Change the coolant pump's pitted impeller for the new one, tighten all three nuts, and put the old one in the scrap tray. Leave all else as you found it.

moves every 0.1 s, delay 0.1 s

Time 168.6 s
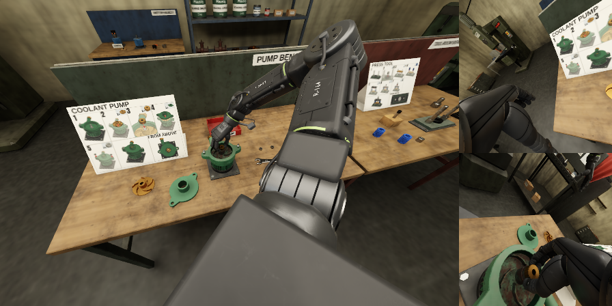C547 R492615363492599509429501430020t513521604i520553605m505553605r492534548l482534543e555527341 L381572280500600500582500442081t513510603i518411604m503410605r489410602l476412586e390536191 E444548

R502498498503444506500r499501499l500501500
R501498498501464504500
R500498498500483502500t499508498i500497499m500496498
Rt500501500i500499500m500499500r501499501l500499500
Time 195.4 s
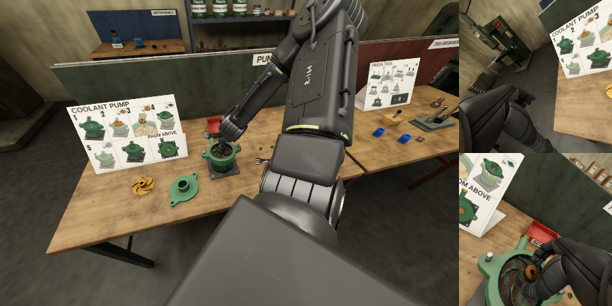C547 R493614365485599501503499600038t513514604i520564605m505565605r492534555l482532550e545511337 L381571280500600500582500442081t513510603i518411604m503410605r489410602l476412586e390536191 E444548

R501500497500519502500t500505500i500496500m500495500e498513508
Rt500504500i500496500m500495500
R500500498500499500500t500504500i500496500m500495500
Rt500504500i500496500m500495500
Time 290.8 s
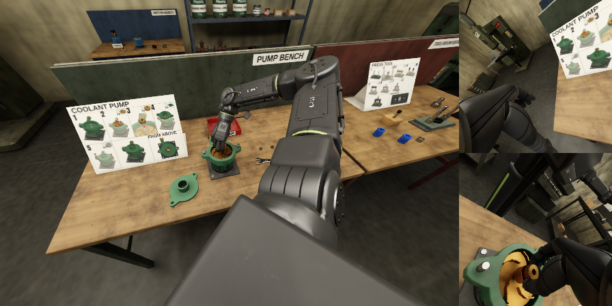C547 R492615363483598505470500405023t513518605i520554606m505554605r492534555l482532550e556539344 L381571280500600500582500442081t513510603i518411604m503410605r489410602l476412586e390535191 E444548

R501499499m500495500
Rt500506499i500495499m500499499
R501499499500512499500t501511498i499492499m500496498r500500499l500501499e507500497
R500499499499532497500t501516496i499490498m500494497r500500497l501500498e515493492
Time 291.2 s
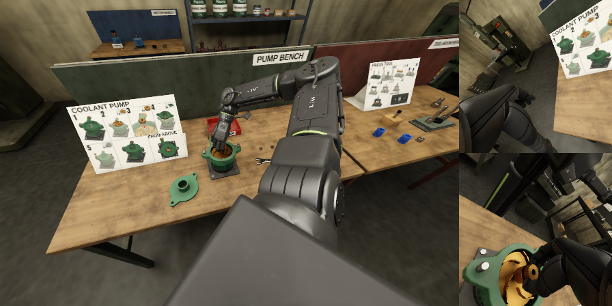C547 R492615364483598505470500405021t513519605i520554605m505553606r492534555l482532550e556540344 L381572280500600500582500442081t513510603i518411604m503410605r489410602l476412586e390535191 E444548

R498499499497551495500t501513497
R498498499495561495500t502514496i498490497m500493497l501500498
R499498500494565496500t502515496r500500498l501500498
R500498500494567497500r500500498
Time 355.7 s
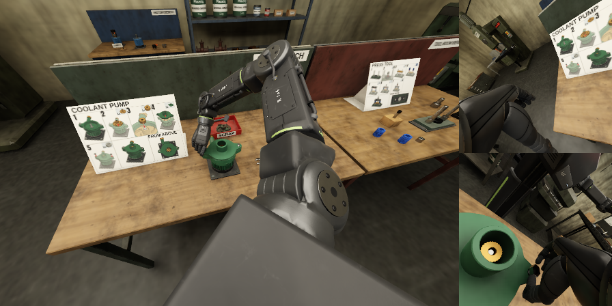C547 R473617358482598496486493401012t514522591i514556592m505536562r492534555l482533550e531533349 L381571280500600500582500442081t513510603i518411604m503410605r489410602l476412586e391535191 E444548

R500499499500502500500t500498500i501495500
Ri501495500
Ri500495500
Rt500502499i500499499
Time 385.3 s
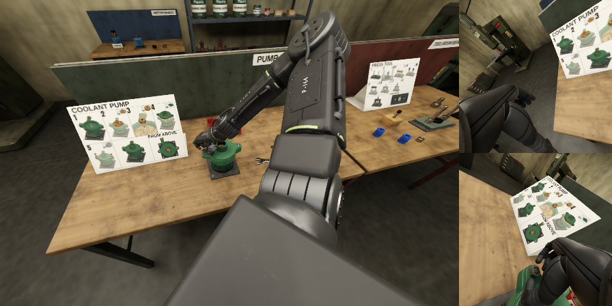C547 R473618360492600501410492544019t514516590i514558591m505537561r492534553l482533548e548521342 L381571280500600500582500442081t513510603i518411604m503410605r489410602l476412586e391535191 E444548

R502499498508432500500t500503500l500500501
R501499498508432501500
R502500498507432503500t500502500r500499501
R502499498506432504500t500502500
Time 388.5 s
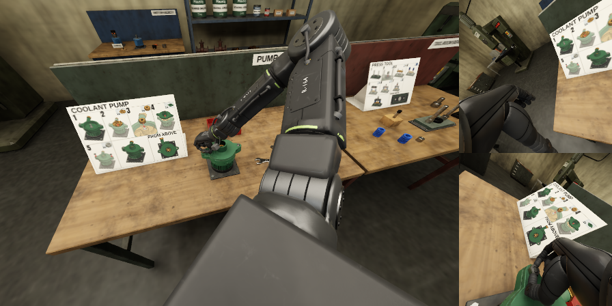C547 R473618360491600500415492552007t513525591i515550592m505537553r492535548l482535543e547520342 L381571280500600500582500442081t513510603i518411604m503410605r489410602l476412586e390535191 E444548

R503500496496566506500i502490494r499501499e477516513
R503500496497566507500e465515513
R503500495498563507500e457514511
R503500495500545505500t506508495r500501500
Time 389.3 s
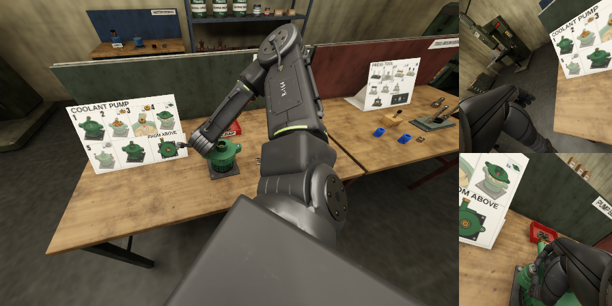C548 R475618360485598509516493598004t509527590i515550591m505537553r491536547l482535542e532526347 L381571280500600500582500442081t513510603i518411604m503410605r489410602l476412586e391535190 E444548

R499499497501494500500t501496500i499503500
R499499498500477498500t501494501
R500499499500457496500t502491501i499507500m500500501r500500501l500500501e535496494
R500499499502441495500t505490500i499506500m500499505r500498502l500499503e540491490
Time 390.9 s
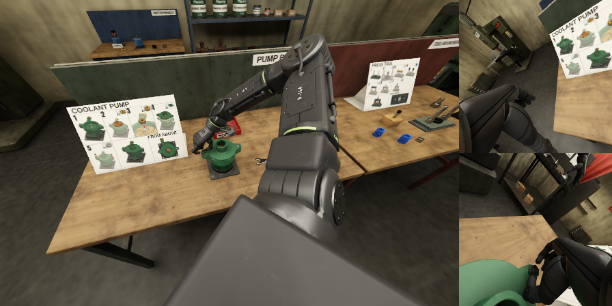C547 R472618359489599503420493440014t514521590i514558592m505536562r492534555l482533549e545531346 L381572280500600500582500442081t513510603i518411604m503410605r489410602l476412586e390535191 E444548

R501499497503436506500
R500499497501455505500t500499500e458502505
R500499497t500502500i500497500
Rt501505500i501495500
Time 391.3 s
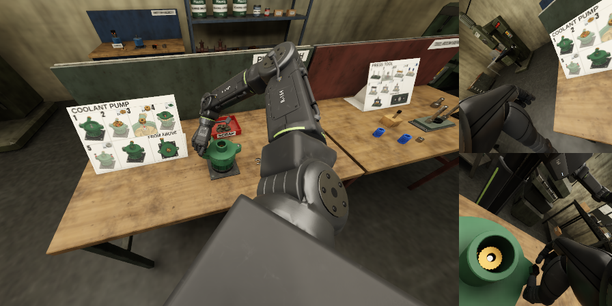C547 R473618359482598497479494402014t514521590i514558592m505536562r492534555l482533550e533534349 L381572280500600500582500442081t513510603i518411604m503410605r489410602l476412586e391535191 E444548

R501499498500500500500t501504500i501495500
Rt501503500i501495500
R500500498500502500500t500498500i500495500
Ri500495500
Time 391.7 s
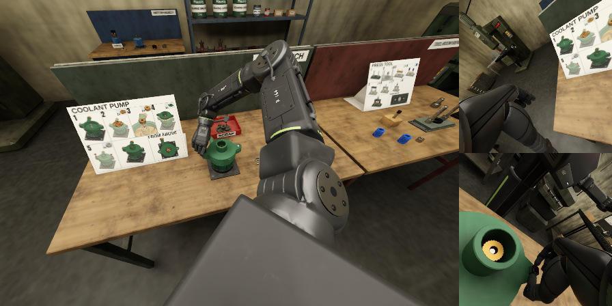C547 R473618359482598496485493401008t514524591i515553592m505536562r492534555l482533550e530533349 L381572280500600500582500442081t513510603i518411604m503410605r489410602l476412586e390535191 E444548

Rt500499500i500499500
Rt501504499i501497498r500500499
Rt501509497i501494496m500500498r500500498l501500498
Rt501511496i501492495m500500497
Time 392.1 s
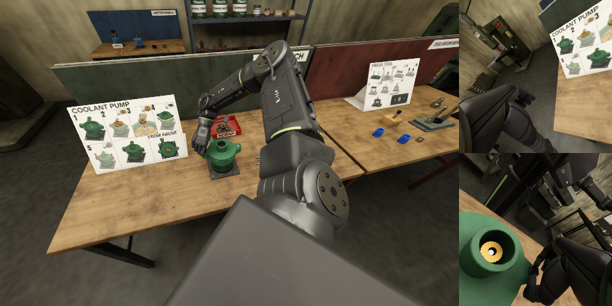C547 R473618359482598496484493402008t514523590i515550592m505536562r492534555l482533550e530534349 L381572280500600500582500442081t513510603i518411604m503410605r489410602l476412586e391535191 E444548

Rr500500497
R501499498500511499500i502491495m500500497l500500498
R501499499499531497500m500500497r500500498
R501499499498549495500i502491496r500500498l500500498
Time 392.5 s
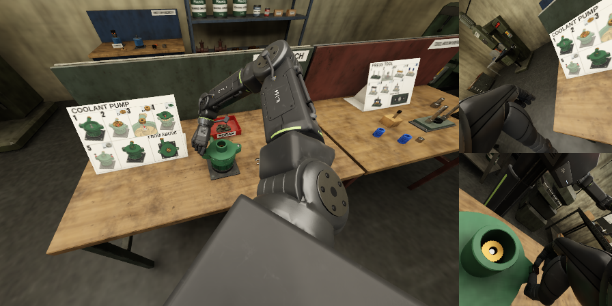C547 R473618359482598497477493403006t514525590i515550591m505536558r492534552l482533547e533533349 L381572280500600500582500442081t513510603i518411604m503410605r489410602l476412586e391535191 E444548

R501499500496559495500m500500497r500500498e536488491
R502499499495562495500r500500498l500501498
R502499499494563496500m500500498r500500498
R502499499493563497500
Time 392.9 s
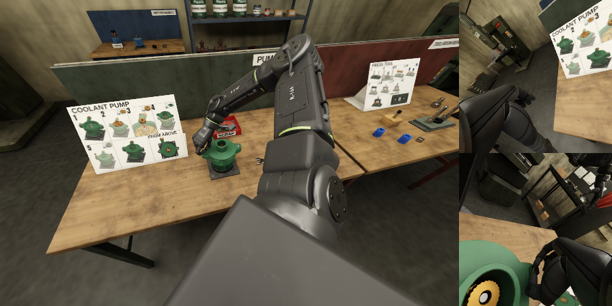C547 R473618359488599503428493431006t513525590i516550592m505536555r492533550l482534545e542529347 L381572280500600500582500442081t513510603i518411604m503410605r489410602l476412586e390535191 E444548

R502499500493563498500m500501498r500501498l500501498
R503499500493563499500
R503499499493564500500
R503500499494553501500
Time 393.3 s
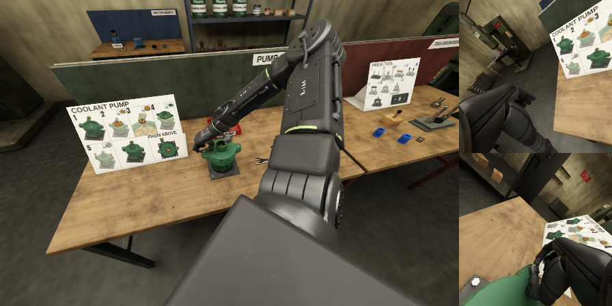C547 R473618360493600502400493506006t513525590i516550592m505537553r492534548l482535543e548522342 L381571280500600500582500442081t513510603i518411604m503410605r489410602l476412586e390535191 E444548

R503500498497534501500t503508496m500501500r500501499
Rt501504499i500495498r500501500
Rt500499500i500499500m500499500r500500501
R502499498500500500500i500501500m500499500r500499501
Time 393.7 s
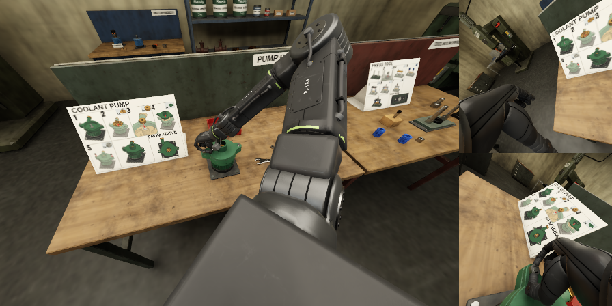C547 R474618360492600501410493543006t513526590i516551592m505538553r492535547l482535543e549522342 L381572280500600500582500442081t513510603i518411604m503410605r489410602l476412586e391535191 E444548

Rt500498500i500501500r500499500
R501499499500486500500t500497500i500502499
R499499499501466500500t500496500i500502499
R499499499501447500500t500496500i499506499m500500504r500500503l500499503
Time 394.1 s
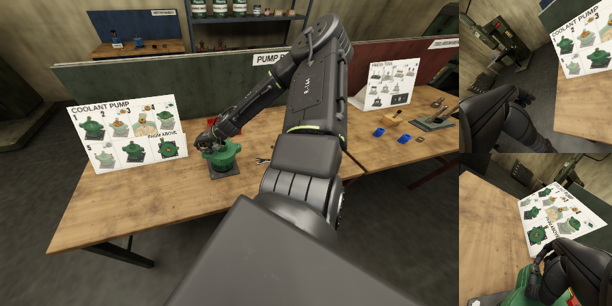C547 R474618360492600500409493540009t513523590i516553593m505537553r492534548l482535543e549522342 L381571280500600500582500442081t513510603i518411604m503410605r489410602l476412586e391535191 E444548

R499499499502437500500m500500505r500499503
R500499499502434500500m500500505r500500506l500498505e480520513
R501499498502433500500t501500501i499501500m500500505l500500503
R502499498501444500500m500500505
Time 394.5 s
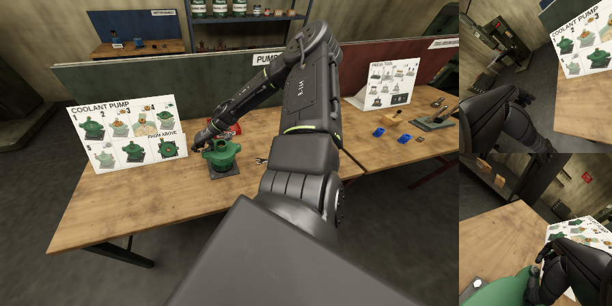C547 R473618360493600497406493466016t513520590i515559592m505537558r492533552l482533547e543527346 L381572280500600500582500442081t513510603i518411604m503410605r489410602l476412586e390535191 E444548

R502499498500465500500r500500502l501500503
Rl501499502
Rt500499500
hold
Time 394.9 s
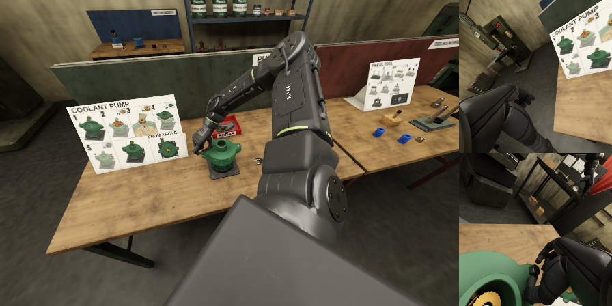C547 R473618359495600495426493433015t514520591i514559592m505537562r492534555l482533549e539529347 L381572280500600500582500442081t513510603i518411604m503410605r489410602l476412586e391535191 E444548

hold
Rt500499500
hold
R499500499500502500500
R499501500500504500500
R499501500501505500500t500504500i500495500
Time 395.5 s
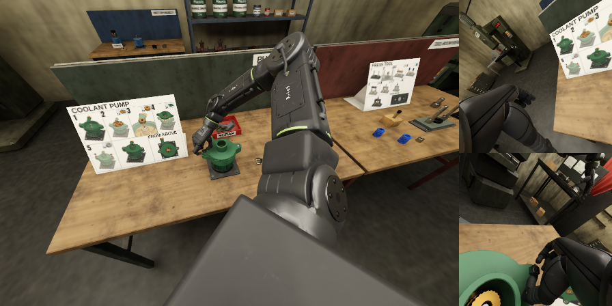C547 R473618359495600495426493433016t514520590i514559592m505537562r492534555l482533550e538530347 L381572280500600500582500442081t513510603i518411604m503410605r489410602l476412586e390535191 E444548

R499501500501505500500
Ri501495500
R500501499500503500500t500503501i501495500
R500500498i500495500
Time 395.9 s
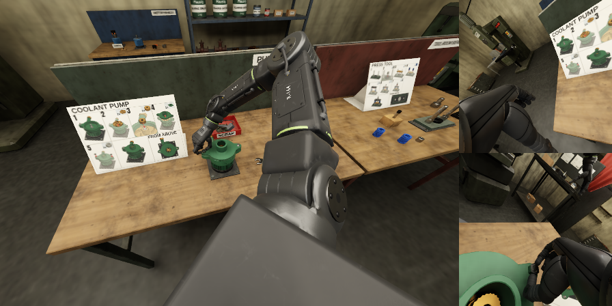C547 R473618360495600496423494437010t514523590i515554592m505537562r492534555l482533550e538529347 L381572280500600500582500442081t513510603i518411604m503410605r489410602l476412586e390535191 E444548

R500500498500502500500t500502501i500497500
R500501498500502500500t500501499i500496498
Rt501503498i501496497m500500499r500500499l500500499
R500500498500506501500t501505498i501494497m500500497r500500498l500500498
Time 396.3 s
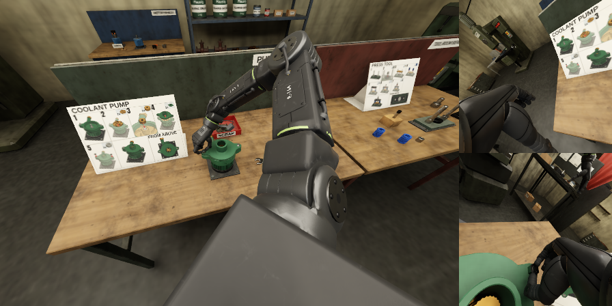C547 R472618360495600496421494439007t514524590i515551591m505537562r492534555l482533550e539529347 L381572280500600500582500442081t513510603i518411604m503410605r489410602l476412586e390535191 E444548

R501500499500513501500t501506499i501494498
R501500498500521500500i501493498m500500497r500500498l500500498
R501500498500527500500t501506498i501492497
R501500498500531500500t502507498i502492496m500500498r499501498l500501499
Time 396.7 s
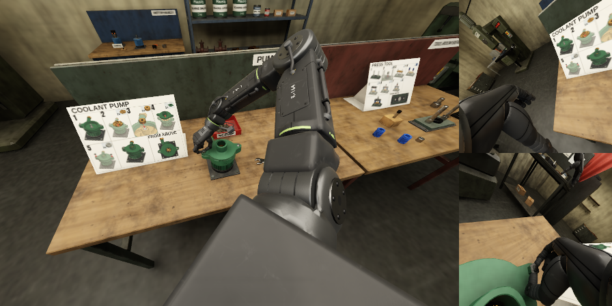C547 R473618360494600497413494452006t513525590i515550592m505537559r492533553l482533547e541528346 L381572280500600500582500442081t513510603i518411604m503410605r489410602l476412586e390535191 E444548

R501500499499533500500t503508497i502491495l500501499
R501501498499533500500
R501501498500533500500t505509496i501490494m500500499r500501499l500500499
R501501497500533500500
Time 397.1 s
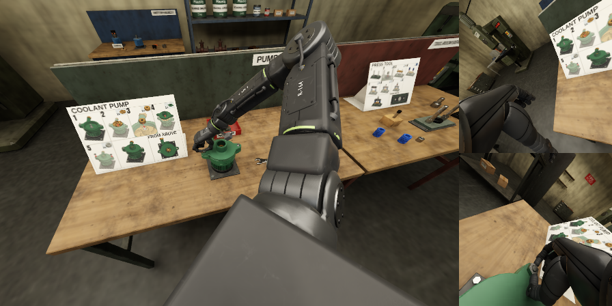C547 R473618361494600499401493487006t511525590i516550592m505537557r491534551l482534546e546525344 L381572280500600500582500442081t513510603i518411604m503410605r489410602l476412586e390535191 E444548

R501500496500533500500t505511495i502490494m500500499r500501499
R501500495500534501500
R501500495500533500500t506512495i502490495m500500499r500500499l500500499
R501500495500528500500
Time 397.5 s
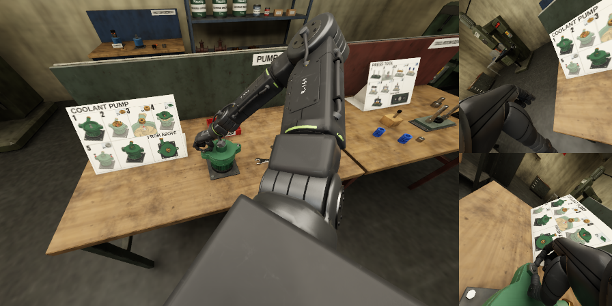C548 R473618361493600502403493525004t509526589i516549591m505537556r491535550l482534546e547522342 L381572280500600500582500442081t513510603i518411604m503410605r489410602l476412586e390535190 E444548

Rt509512494i502489494m500500499r500500499
Rt507514493i502486492
hold
Rt508515493i503485491m500501499r500501499l501501499
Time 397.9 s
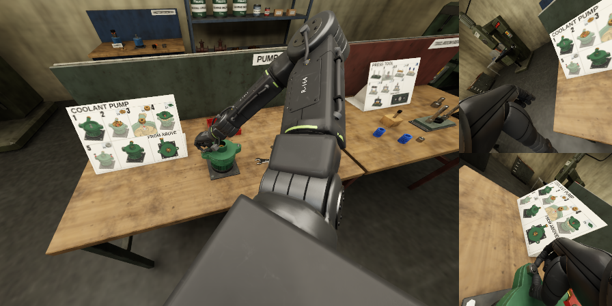C548 R473618361494600503410493543003t508527589i515549591m506537555r492535549l482534545e547521342 L381572280500600500582500442081t513510603i518411604m503410605r489410602l476412586e390535190 E444548

hold
R501500494t508516492i503484490m500500499r500501498
R502499494500501500500t508513494i502486492m500500499l500500499
R502498493t508512494i502487493m500500499
Rt508507496i501492495m500500501r500499501l500500501
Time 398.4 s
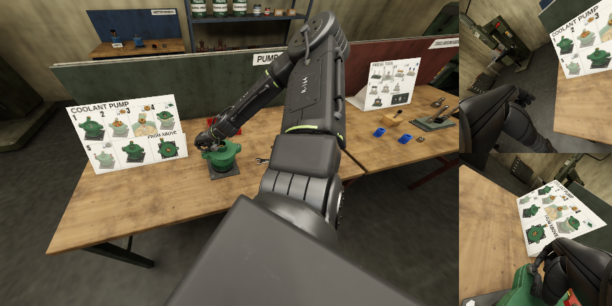C548 R474618361494600503411493544001t508529590i516548591m506538554r492536547l482535543e547521341 L381572280500600500582500442081t513510603i518411604m503410605r489410602l476412586e391535190 E444548

Rt507498500i500502499m500500505r500498505l501498503
R502499493500499500500t506492502i499509500r500498507l500499504
R501498494500495500500t507491502i499510500m500500505r500499505
R499499496500478500500t506492502i499508500m500500504r500500504l500500502
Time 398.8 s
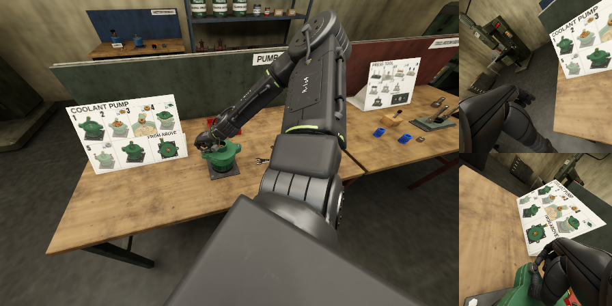C548 R474618360494600503410493544009t511525590i515554591m506537558r492534553l482533547e547521341 L381571280500600500582500442081t513510603i518411604m503410605r489410602l476412586e390535190 E444548

R498500499500458500500t504494500i499504500m500499504r500500502
R499501500500444500500t501498499i499500500l500500501
R501501500500438500500i500499500l500500501e493521510
R502500499500437500500l500500501
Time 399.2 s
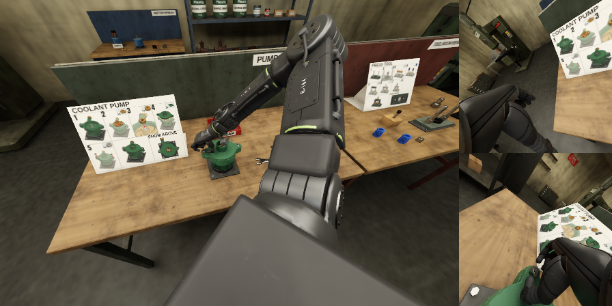C547 R473618360493600500400493498017t516519590i514559591m506536562r492534555l482533548e547522343 L381572280500600500582500442081t513510603i518411604m503410605r489410602l476412586e390535191 E444548

R502500499500440500500t498500500l500500501
R502499499500457500500l500500501
Rt498501501
R501499498
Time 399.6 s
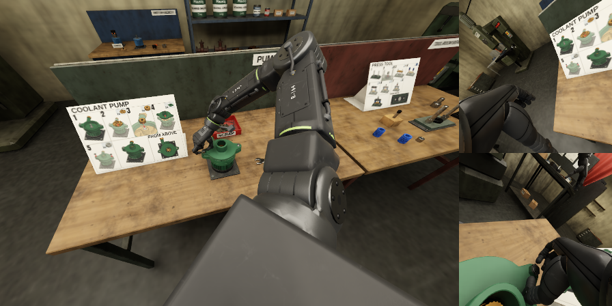C547 R473618360495600497420494441016t515519590i514559591m506536563r492534556l482533549e542529346 L381571280500600500582500442081t513510603i518411604m503410605r489410602l476412586e391535191 E444548

hold
hold
hold
R500501499500509500500t500501500
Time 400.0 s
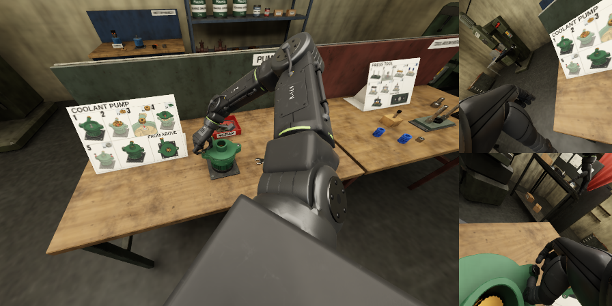C547 R473618359495600496422493438015t513520591i514559591m506536563r492534556l482533550e541530347 L381571280500600500582500442081t513510603i518411604m503410605r489410602l476412586e390535191 E444548

R500501499500516500500t500503500i500497500
R500501498500516500500t501505500i501495500
R501501498500511500500
R500500498500506500500i500495500
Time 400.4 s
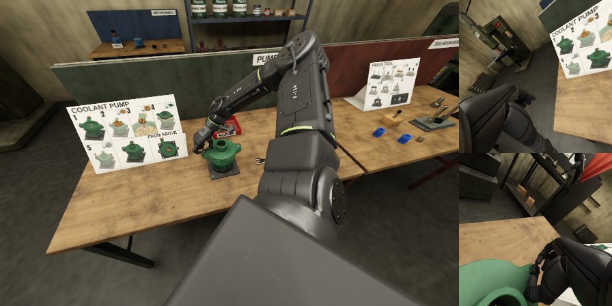C547 R473618360494600497414494449010t513523590i515555591m506536563r492534556l482533550e543529346 L381571280500600500582500442081t513510603i518411604m503410605r489410602l476412586e390535191 E444548

Ri500495500
R500500498500503501500t500499501i500495500
R500500498t501500500i501498499
R500500498500502500500t501508496i502492495m500500498r500500498l501500499
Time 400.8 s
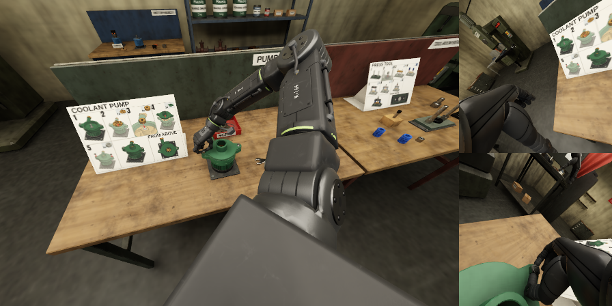C547 R473618360494600497412493453007t514524590i515551592m506536563r492534556l482533550e544528346 L381571280500600500582500442081t513510603i518411604m503410605r489410602l476412586e390535191 E444548

R500500499500503500500t502516493i503486491m500500497l501500498
R500500499500510500500t502518492i503485490r500500497
R500500499500517500500t503519491i503483490m500500497l500500498
R501500499500525500500m500500497r500500498l500500498
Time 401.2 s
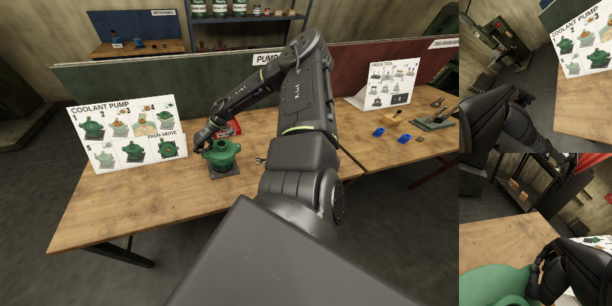C547 R473618360494600498408494462006t513525590i515551591m506536559r492534553l482533547e545527345 L381571280500600500582500442081t513510603i518411604m503410605r489410602l476412586e390535191 E444548

R501500500500529500500r500500498
R500500500500532500500t505519490i503482489m500500497r500500498l500500498
R500500501500533500500
R500501500500534501500i503482488m500500497r500500498l500501498
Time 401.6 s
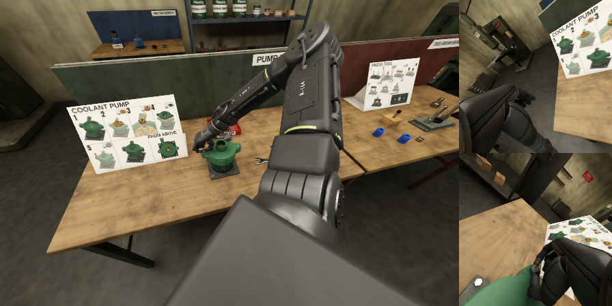C547 R473618360493600500400494495006t511525590i516551592m506537556r492534551l482533545e547524344 L381571280500600500582500442081t513510603i518411604m503410605r489410602l476412586e390535191 E444548

R501501500500534501500
R501501500500534500500t508519489m500501498r500500498l500501498
R501501501500534500500
R502501501500534500500
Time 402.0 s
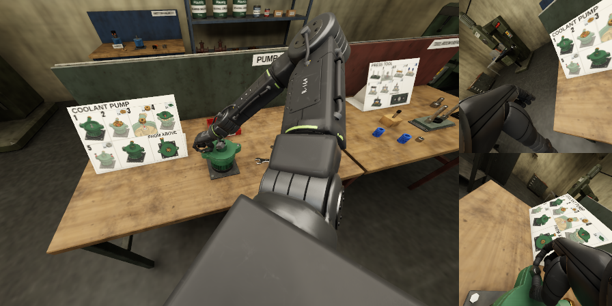C547 R473618360493600502404493529006t507526590i516551592m506537554r492534549l482534543e547522343 L381571280500600500582500442081t513510603i518411604m503410605r489410602l476412586e390535192 E444548

R502501501500532500500t513519489r500501499
R503501502500523500500
R503501502500513500500t516519488m500500499l500501500
hold
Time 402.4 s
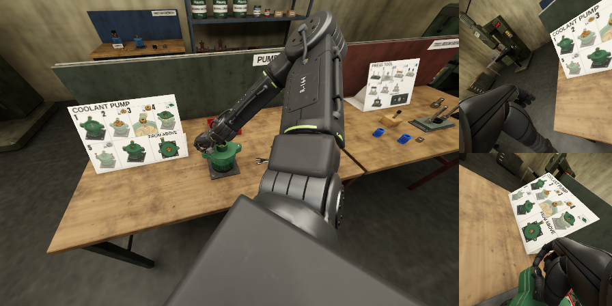C547 R473618360495600505418493557005t502527590i517550592m506538553r492535548l482535543e546521343 L381572280500600500582500442081t513510603i518411604m503410605r489410602l476412586e391535192 E444548

Rt519519487r499501499
hold
hold
R504501503t519517489i501485490r500501500
R504500503500503500500t513513494i501488493
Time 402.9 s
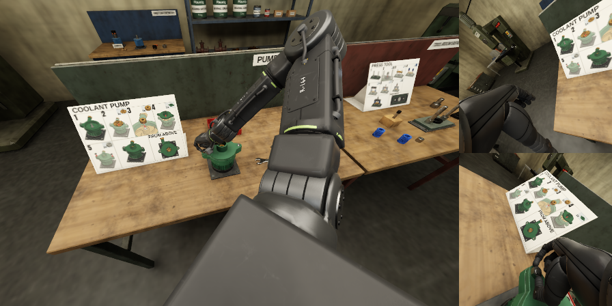C547 R473618360495600504419493558004t502527590i517550592m506537552r491535547l482535543e546521343 L381572280500600500582500442081t513510603i518411604m503410605r489410602l476412586e391535192 E444548

Rt506504499i500496498
R504500501500501500500t498499500i498501500r500499500
R502500500t497498500i496502500
R502500500500496500500t497497500i498501500
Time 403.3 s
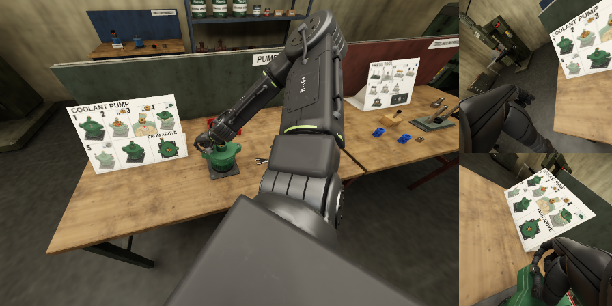C547 R474618360495600505420493559005t504527590i518552593m506537552r492535547l482536543e546520342 L381572280500600500582500442081t513510603i518411604m503410605r489410602l476412586e391535191 E444548

R501500499500483501500t498496500i499501500
R500500499500467501500t500493500i499505499m500500502r500500501l500499501
R500500500500456500500t506491501i499507499m500499505l500500502
R500500500500451500500t509493501i497506499m500498506r500499505l500499503
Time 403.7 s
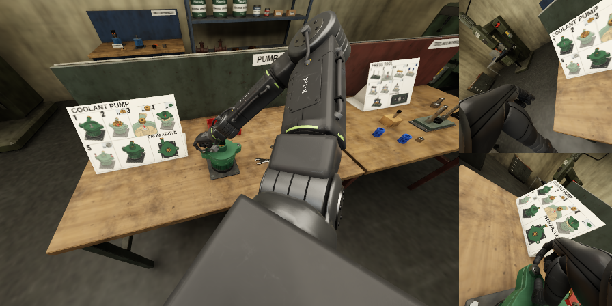C547 R473618360493600503406493533013t504521590i517557592m506537554r492535548l481535544e548521342 L381571280500600500582500442081t513510603i518411604m503410605r489410602l476412586e390535191 E444548

R500500499500450500500t511496501i498502500m500499506r500499504l501498505
R501500498500453500500t511498500m500500505e495516508
R502500499500466500500t509499500r500500502l500500502
R502500499t506500500r500500502l500500501
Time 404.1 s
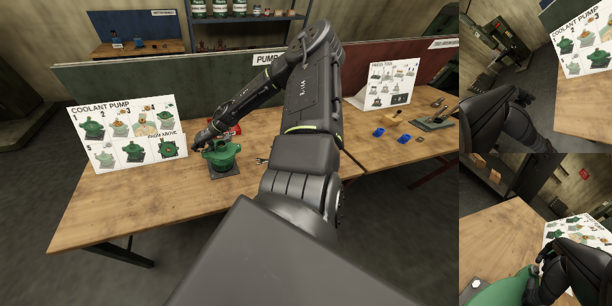C547 R473618360493600500402493484018t515517590i515559592m506536561r492534552l482533548e547524343 L381572280500600500582500442081t513510603i518411604m503410605r489410602l476412586e390535191 E444548

Rt503501500m500500501l500500501
Rt501501501r500500502
R500499498500500500500t500501501r500500502
Rt499501502l500500501
R500500499t498501501
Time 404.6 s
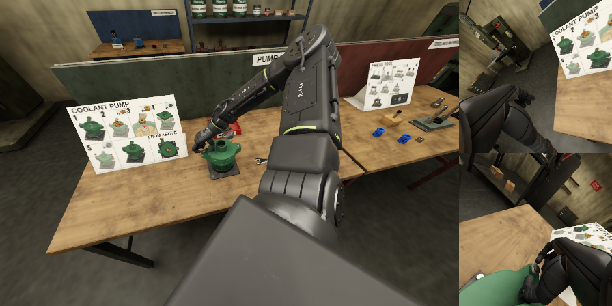C547 R473618360493600499404493474016t519519590i515559592m506536562r492534555l482533549e546526344 L381572280500600500582500442081t513510603i518411604m503410605r489410602l476412586e390535191 E444548

Rt497501501
R499501499t497501501
Rt497505500i500495500
R499501499500501500500
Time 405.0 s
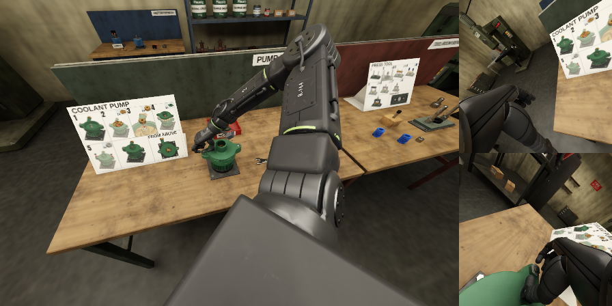C547 R473618360494600499404493474015t516520590i515559592m506536562r492534555l482533550e546526345 L381572280500600500582500442081t513510603i518411604m503410605r489410602l476412586e390535191 E444548

R500501499500502500500i500495500
Ri501495500
R500500498500502501500t500501501i501495500
R499500498500502501500t500502501i501495500
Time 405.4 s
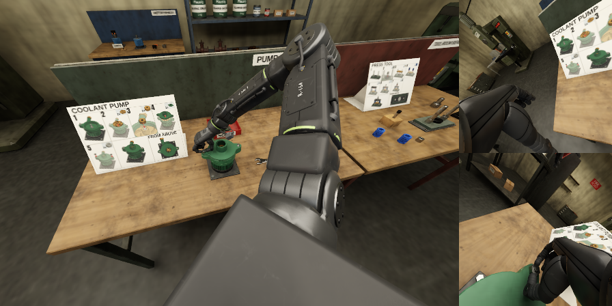C547 R473618360494600499403494476007t515524590i515552592m506536562r492534555l482533550e546526344 L381572280500600500582500442081t513510603i518411604m503410605r489410602l476412586e390535191 E444548

R500500498500502500500t500501499i500497498
R500501499500503500500t501509496i502491494m500500498r500500498l501500498
R501501499500506500500t502516492i503485490m500500497
R501500498500512500500t502518491i503484489r500500497
